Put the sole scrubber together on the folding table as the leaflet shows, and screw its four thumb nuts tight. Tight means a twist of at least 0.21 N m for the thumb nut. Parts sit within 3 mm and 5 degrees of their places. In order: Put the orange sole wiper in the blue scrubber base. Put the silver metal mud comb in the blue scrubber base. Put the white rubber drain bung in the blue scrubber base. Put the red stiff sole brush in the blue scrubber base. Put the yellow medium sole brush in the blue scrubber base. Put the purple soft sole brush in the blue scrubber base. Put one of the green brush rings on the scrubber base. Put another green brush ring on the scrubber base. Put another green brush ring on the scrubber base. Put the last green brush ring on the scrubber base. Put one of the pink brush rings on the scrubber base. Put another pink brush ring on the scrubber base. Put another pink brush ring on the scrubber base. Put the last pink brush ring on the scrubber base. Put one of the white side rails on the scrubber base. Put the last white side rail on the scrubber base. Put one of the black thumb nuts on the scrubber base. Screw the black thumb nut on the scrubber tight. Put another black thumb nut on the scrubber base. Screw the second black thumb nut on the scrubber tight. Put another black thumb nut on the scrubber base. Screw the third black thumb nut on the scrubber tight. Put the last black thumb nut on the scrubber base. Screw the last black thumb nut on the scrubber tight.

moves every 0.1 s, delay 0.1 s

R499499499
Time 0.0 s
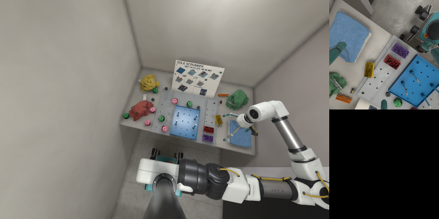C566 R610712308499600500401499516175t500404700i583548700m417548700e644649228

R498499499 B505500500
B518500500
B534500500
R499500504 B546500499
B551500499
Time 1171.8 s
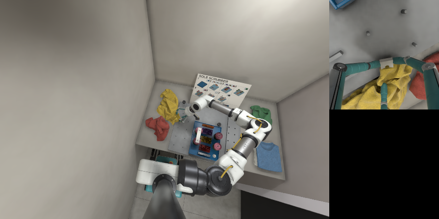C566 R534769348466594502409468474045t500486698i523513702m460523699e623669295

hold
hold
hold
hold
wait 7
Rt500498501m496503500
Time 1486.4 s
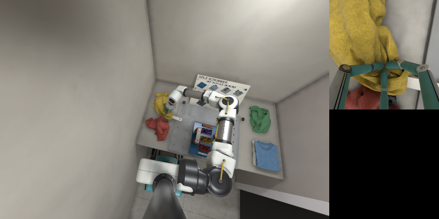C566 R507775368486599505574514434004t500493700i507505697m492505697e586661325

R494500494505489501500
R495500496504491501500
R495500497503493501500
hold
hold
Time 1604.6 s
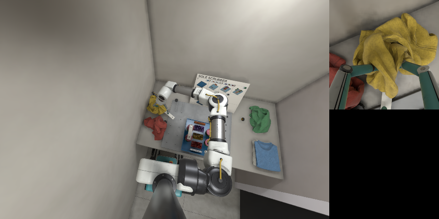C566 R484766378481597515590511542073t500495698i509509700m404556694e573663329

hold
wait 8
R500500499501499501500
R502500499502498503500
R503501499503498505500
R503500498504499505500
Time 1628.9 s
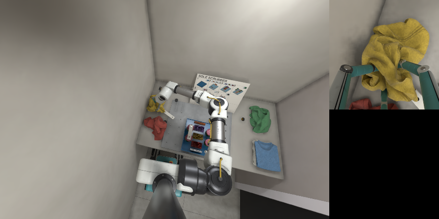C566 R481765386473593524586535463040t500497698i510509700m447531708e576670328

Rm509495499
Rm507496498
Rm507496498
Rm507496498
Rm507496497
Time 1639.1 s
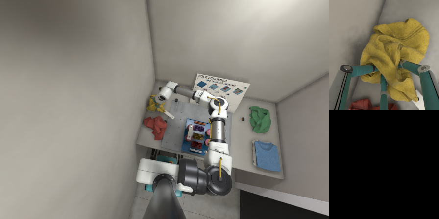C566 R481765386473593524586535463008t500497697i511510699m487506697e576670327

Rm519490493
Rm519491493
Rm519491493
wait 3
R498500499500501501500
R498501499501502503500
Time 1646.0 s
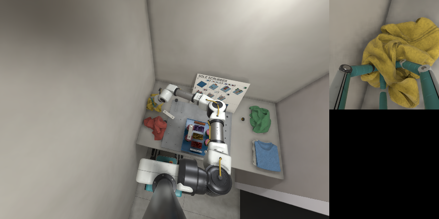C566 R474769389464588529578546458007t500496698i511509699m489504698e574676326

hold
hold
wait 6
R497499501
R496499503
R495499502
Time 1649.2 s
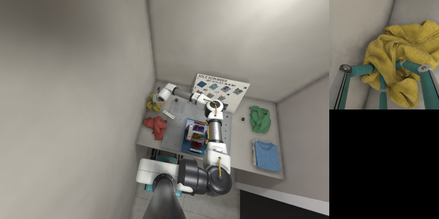C566 R471769391464588529578546458007t500496698i511509699m489504698e572676327

hold
R501497501499500499500
R504494504498500498500
R507490508497500496500
R510487510497500495500
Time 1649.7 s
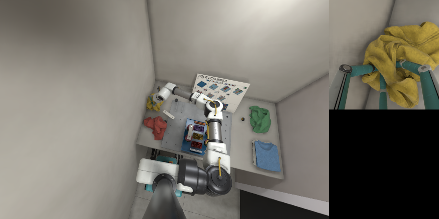C566 R473767392465590527579544457007t500496698i511509699m489504698e571676327

R514485513497500495500
R516485514496500495500
R519489516497500495500
R519493517498500495500
R520498517500501496500
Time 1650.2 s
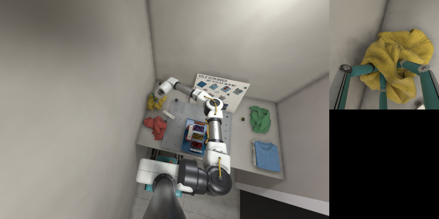C566 R479763397471593524581537455007t500496698i511509699m489504698e570673328

R521500518501501496500
R522501518502501496500
R522502518
R521503518502501497500
R521504517501501497500
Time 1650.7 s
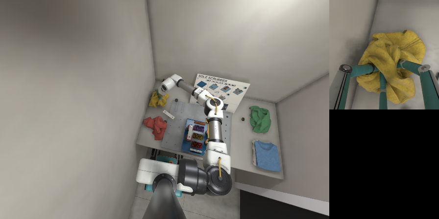C566 R488764405476594525583533455007t500496698i511509699m489504698e570672328

R519505515501501497500
R516507512501500497500
R511509508501500498500
R508510504
R505509501
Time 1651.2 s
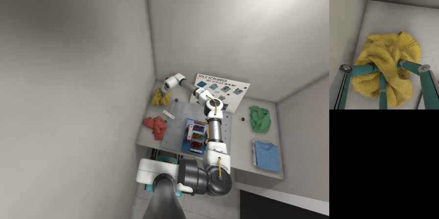C566 R496767411479594526584531455007t500496698i511509699m489504698e570674328

R503508500
hold
hold
hold
hold
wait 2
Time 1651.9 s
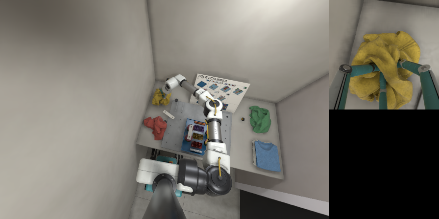C566 R497769411479594526584531455007t500496698i511509699m489504698e570675328

R501500499
R502501499
R505502499
R506502499
R507502499
R506501499
R504501499
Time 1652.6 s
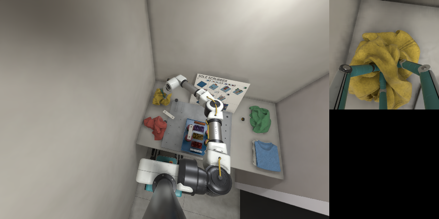C566 R499770411479594526584531455007t500496698i511509699m489504698e572675327

R502500499
R501500499
hold
hold
hold
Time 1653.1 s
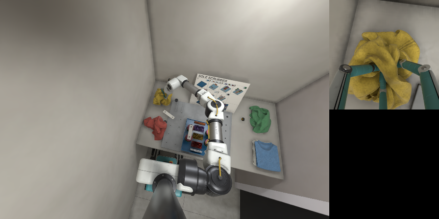C566 R500771411479594526584531455007t500496698i511509699m489504698e573676327

hold
Rt500493502i504500500m498504501
Rt500485501i515507500m485512502
Rt500485501i515507500
Rt500485501i515508501m485511502
Rt500483501i512507500m487508500
Rt500483500i509505500
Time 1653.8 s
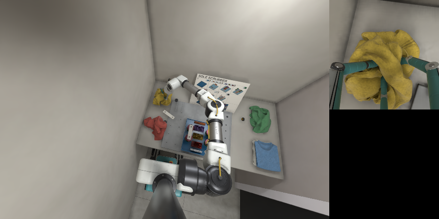C566 R500771411479594526584531455044t500477699i528516700m473515700e573676327

Rt500485500
Rt500492500
hold
hold
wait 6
R499492498499501499500
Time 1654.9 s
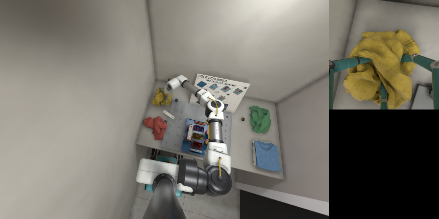C566 R500771411479594526584531455066t500460700i534520699m466520699e573676327

R499484498497502498500
R500473498495503497500
R501466497494504496500
R503460493492507496500
R503459487491509495500
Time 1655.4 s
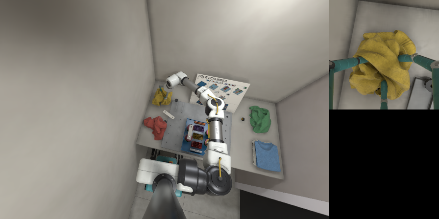C566 R501762410484596521582525449067t500460700i535520699m465520699e571669329

R503469476491513495500e500474504
R502482466491516496500
R504494459492518496500
R505500456492519497500
R505503455493519497500
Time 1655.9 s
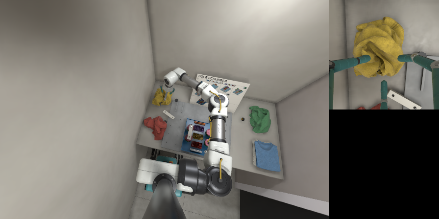C566 R504755397492599512570514430067t500460700i535520699m465520699e574661329

R505503455493519497500
R504503454493519497500
R504504454493519497500
R505506454493519497500
R505509455493518497500
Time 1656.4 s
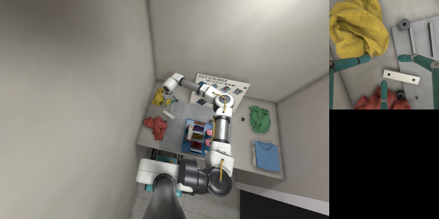C566 R506757380498600506552506415067t500460700i535520699m465520699e579660328

R506514460494514497500
R506520466496509498500
R506522473
R506521480
R505516486
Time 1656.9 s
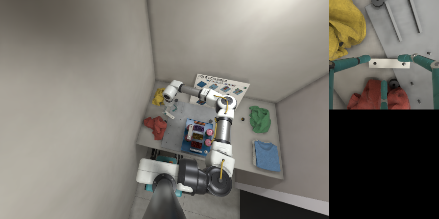C566 R509764365501600500538500407067t500460700i535520699m465520699e583662326

R503512490
R501507493
hold
hold
hold
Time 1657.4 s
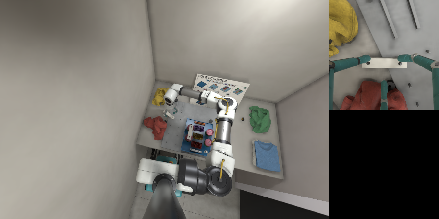C566 R511768362501600500538499407067t500460700i535520699m465520699e585664325

R499502500
R499506500
R499510500
R499512499
R499513499
R499514499
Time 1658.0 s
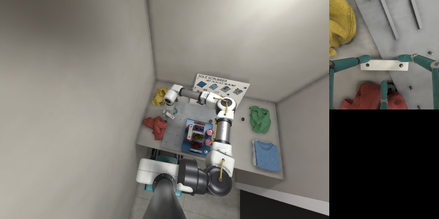C566 R511772362501600499538499407067t500460700i535520699m465520699e584667325

R499513499
R499511500
R499508500
R499505499
hold
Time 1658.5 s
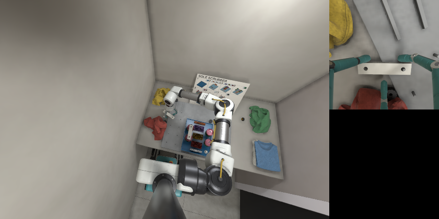C566 R511776362501600499538499407067t500460700i535520699m465520699e583669325

R499501499
hold
hold
hold
R499499499
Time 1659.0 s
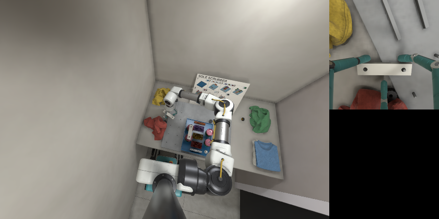C566 R511777362501600500538499407067t500460700i535520699m465520699e583670325

Rt500508500m506496500
Rt500506501i493496501m505497502
Rt500506501i496497502
Rt500506501m506497501
Rt500508500i496497502m508496500
Rt500508499i495497501m508496499
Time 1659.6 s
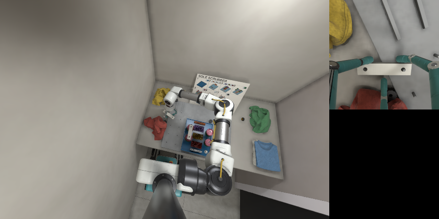C566 R511776362501600500538499407053t500470701i531518701m473516701e583670325

Rt500508499m508496499
Rt500508499i495497500m507496499
Rt500507500m507495499
Rt500507500i497498500
Rt500508499i498499500
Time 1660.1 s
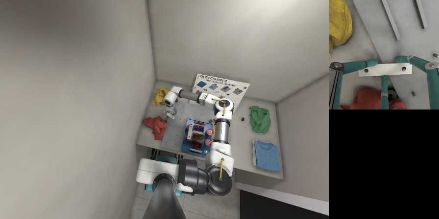C566 R511776362501600500538499407041t500478700i528516702m479514701e583669325

Rt500510498i500499500m505494499
Rt500512497m505493499
Ri501500501
hold
Rt500495499i502501498m494504499
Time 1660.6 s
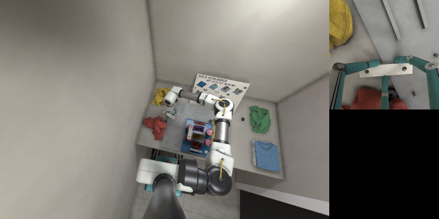C566 R511776362501600500538499407038t500483700i528516702m478515702e583669325

Rt500496499i504502498m495503499
Rt500496498m495503499
Rt500493500i501501498m498501500
Rt500491501i498499498m501500500
Rt500490502i495498499m502499501
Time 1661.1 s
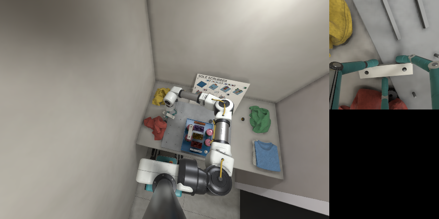C566 R511777362501600500538499407047t500478698i531518699m473518701e583670325

Rt500493501i497498501m501498500
Rt500497500m500498499
Rt500500499i500500501
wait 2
Rm499500500
hold
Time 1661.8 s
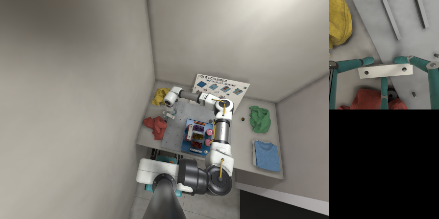C566 R511777362501600500538499407050t500468699i527516699m473516700e583670325

hold
R499497499
R499496499
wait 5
R499501500
R498502500
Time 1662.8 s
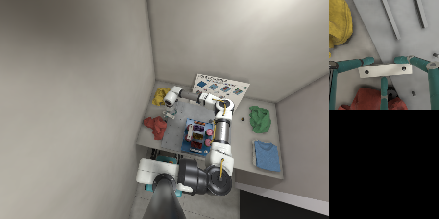C566 R511776362501600500538499407050t500468699i527516699m473516700e583669325

hold
R499501499
R499500499
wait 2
Rt500506501i494497501m507496500
Rt500506500i495497501
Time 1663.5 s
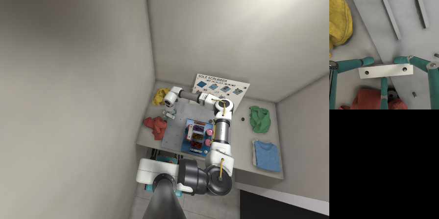C566 R510777362501600500538499407050t500468699i527515699m473516700e583670325

Rt500506500m507496500
Rm506496499
Rt500504500m508495499
Rt500505499m509495498
Rt500506499m509494497
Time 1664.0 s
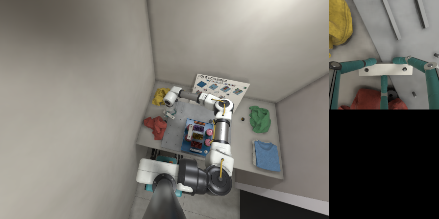C566 R510777362501600499538499407039t500474700i524514700m479512701e583670325

Rt500507499m510494497
Rt500507498
Rt500507498m509493497
hold
hold
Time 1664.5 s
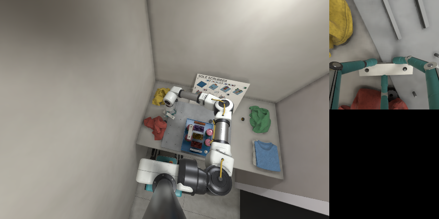C566 R510777362501600499538499407038t500476699i525514700m480512700e583670325

Rt500503500i491496499m507495499
Rt500505500i491496498m507494499
Rt500506500i490496498
Rt500507499i489496497m508493497
Rt500507499i489498498
Rt500507498i489499498
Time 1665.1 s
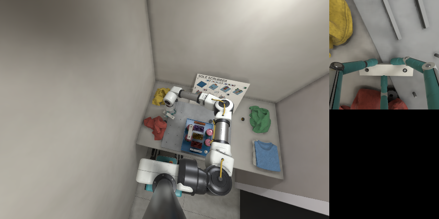C566 R510777362501600499538499407033t500478700i520510699m478512701e583670325

hold
hold
hold
R499498499
R499497499500501500500
R499496499
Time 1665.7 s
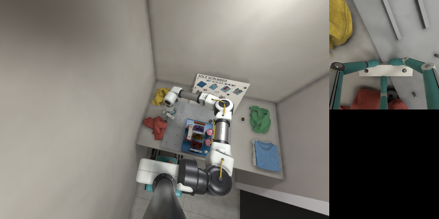C566 R510777362501600499538499408032t500480700i519510699m477512701e583670325

R499494499
R499492499
R499490499
R499488499
R499487500
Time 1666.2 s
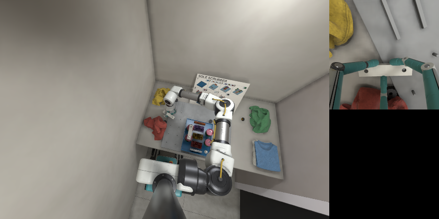C566 R511774362501600499537499407032t500480699i518509699m477512701e584668325

R499485500
R500486500
R500489500
R499494499
hold
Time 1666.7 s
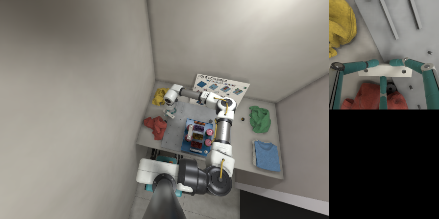C566 R511770362501600500537499407032t500480699i517510699m476512701e585666325

hold
R500491499
R501482498
R502470497
R503461497
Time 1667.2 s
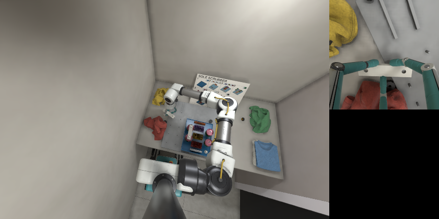C566 R511765362501600499537499407032t500480699i517510699m476512701e586663325

R504451496
R506446494
R512445490500503500500
R520449485500507500500
R528463479500512501500
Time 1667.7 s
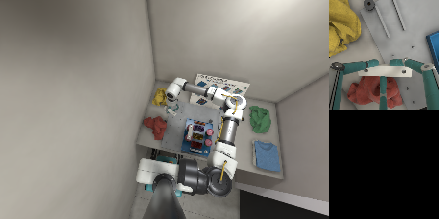C566 R515745359500600500535500406032t500480699i517510699m476512701e593653322

R536478474499517501500
R540490471499520501500
R542495469499521501500
R542497469500521501500
R542497469500521501500
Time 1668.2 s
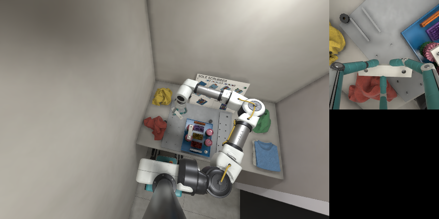C566 R531740348498600500509500400031t500480699i517510699m476512701e610649311

R542497470500521501500
R541496469500522501500
R541496469500522501500
R542496468500522501500
R543497469499521501500
